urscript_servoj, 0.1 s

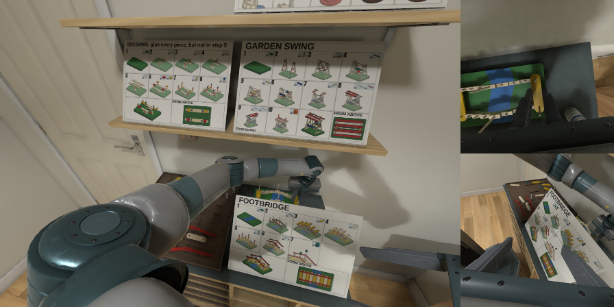R joints 53 44 -41 143 -88 78 -3, 393 -62 344, -1 71 -71, 100 1 0, 113. L joints 63 20 -71 66 -124 84 73, 750 170 56, 13 7 -99, 50 -87 1, 21. Torso joints 826. Base. Head 42 36. Camera 122 58 746, 60 54 -59, 67 -74 0
servoj([0.9195, 0.7755, -0.7104, 2.4886, -1.5282, 1.3598, -0.0570]) # right
rq_move(31) # right
servoj([1.1045, 0.3496, -1.2451, 1.1486, -2.1688, 1.4716, 1.2682]) # left
rq_move(213) # left
set_torso([0.826])
set_base([0.000, 0.000, 0.0000])
set_head([0.7320, 0.6290])

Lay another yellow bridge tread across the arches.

servoj([1.0969, 0.3458, -1.2479, 1.1391, -2.1741, 1.4593, 1.2658]) # left
rq_move(224) # left
set_base([0.000, 0.000, -0.0003])
